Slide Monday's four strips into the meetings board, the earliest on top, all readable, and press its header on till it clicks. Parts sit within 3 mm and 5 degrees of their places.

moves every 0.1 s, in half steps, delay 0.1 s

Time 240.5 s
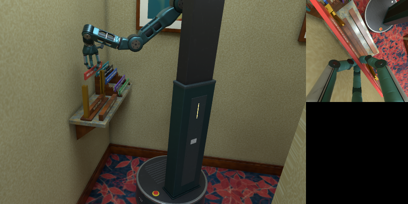C525 R413621613508600502534499406002t500494649i513508653m495503651e477578611

hold
hold
hold
R500500500
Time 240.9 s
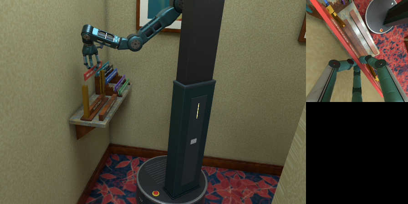C525 R413621614508600503534500406002t500494649i513508653m495503651e477578611

R500504500
R500514500e500514500
R500524500e500526500
R500524500e500528500
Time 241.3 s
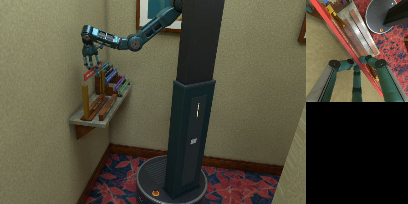C525 R413623613508600503534500406002t500494649i513508653m495503651e477580611

R500510500
hold
hold
hold
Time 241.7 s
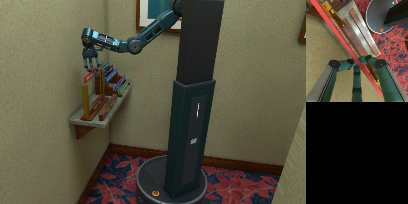C525 R413626613508600503534500406002t500494649i513508653m495503651e477582611

hold
R500502500
R500510500e500510500
R500526500e500526500
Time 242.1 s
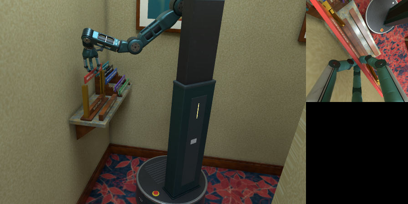C525 R413626613508600503534500406002t500494649i513508653m495503651e477583611

R500538500e500540500
R500538500e500542500
R500528500e500530500
hold
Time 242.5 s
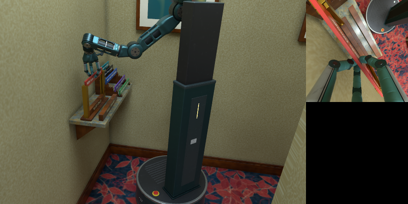C525 R413634613508600503534500406002t500494649i513508653m495503651e477590611

hold
hold
hold
hold
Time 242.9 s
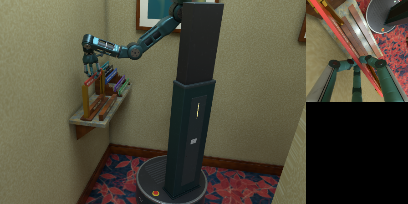C525 R413634613508600503534500406002t500494649i513508653m495503651e477590611

R501500502
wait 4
R500504500
R500506500e500508500
hold
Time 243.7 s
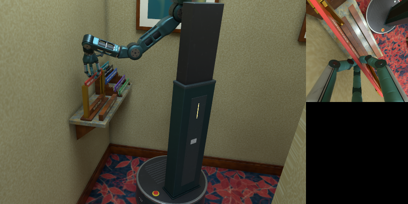C525 R413635614508600503534500406002t500494649i513508653m495503651e477591611

hold
hold
hold
R502502499
R500512500e500514500
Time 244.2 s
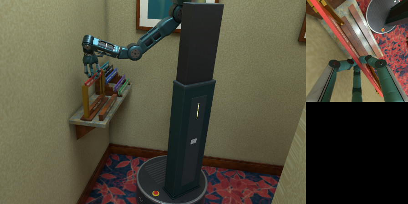C525 R413635614508600503534500406002t500494649i513508653m495503651e477591611

R500528500e500530500
R500544500e500544500
R500552500e502548501
R500558500e502550501
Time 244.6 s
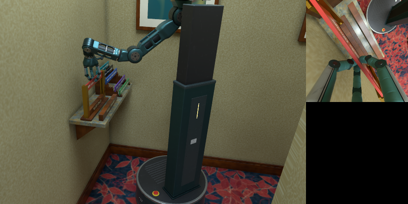C525 R413642613508600503534500406002t500494649i513508653m495503651e477599611

R500552500e502548501
R502542501e500546500
R500528500e498542501
hold
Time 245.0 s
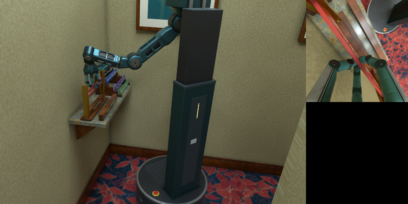C525 R413652614508600503534500406002t500494649i513508653m495503651e477609611

R500502500
hold
hold
hold
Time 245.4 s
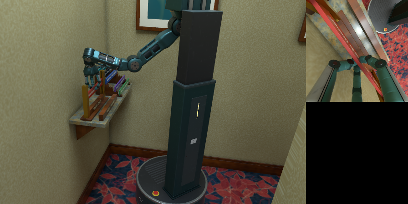C525 R413653613508600503534500406002t500494649i513508653m495503651e477609611

R500500500498500501500
hold
R500498500498500501500
hold
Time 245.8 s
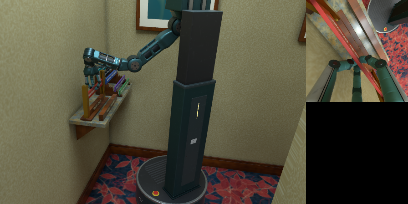C525 R413653613508600502534499406002t500494649i513508653m495503651e477610611

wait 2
R500502500
R501506502
R502506501e500508500
R502504499
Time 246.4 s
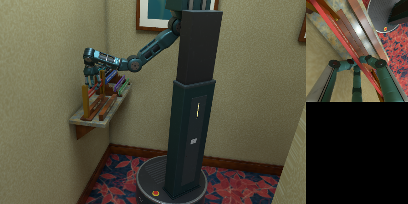C525 R413654614508600502534499406002t500494649i513508653m495503651e477610611

hold
R500498500
hold
hold
hold
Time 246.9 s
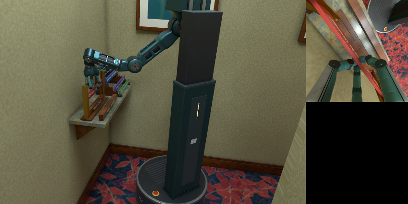C525 R413654614508600502534499406002t500494649i513508653m495503651e477611611

hold
R501500502
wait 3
R500502500
R500504500
R500506500e500508500
hold
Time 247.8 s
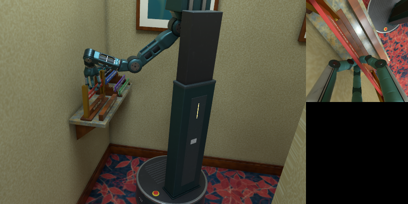C525 R413655614508600502534499406002t500494649i513508653m495503651e477611611

hold
hold
hold
hold
hold
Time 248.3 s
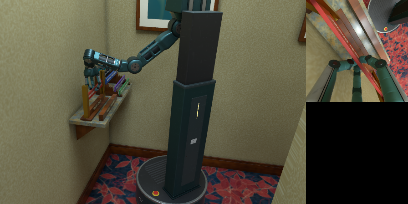C525 R413655614508600502534499406002t500494649i513508653m495503651e477612611

hold
R500500500
R500504500
R500506500e500506500
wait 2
